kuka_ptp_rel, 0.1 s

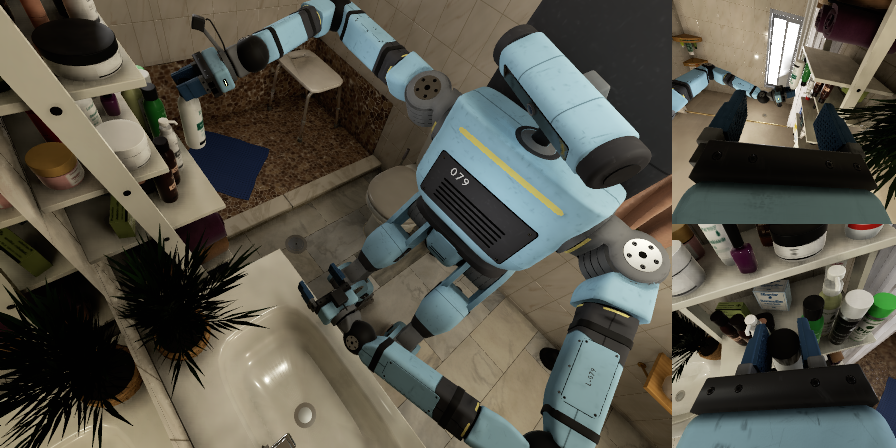R joints 52 94 -49 118 -141 39 60, 578 -581 410, 93 -14 -34, -14 -99 0, 33. L joints 68 24 -103 97 -149 -22 -146, 494 -107 152, -3 -100 0, 100 -3 0, 84. Torso joints 378. Camera 794 94 897, -48 -34 -81, -77 61 21

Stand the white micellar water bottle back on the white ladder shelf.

R: PTP_REL {A1 0.12, A2 -1.02, A3 0.36, A4 -0.75, A5 0.28, A6 0.48, A7 -0.88}
R: GRIP(23.7)
